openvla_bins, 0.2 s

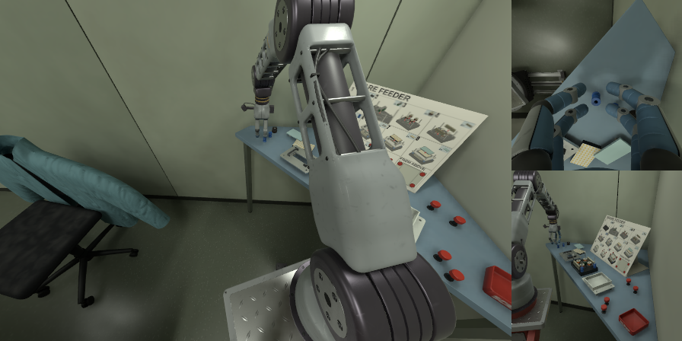R 27 -186 831, 0 69 72, 4 -72 69, 28, tips 18 -22 147, 18 22 147, -18 21 146, -18 -22 146. Base. Camera 527, 0 -69 -73

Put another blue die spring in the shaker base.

126 136 135 128 128 128 57 128 128 128 128 128 128 128 128 128 128 128 128 128 128 128
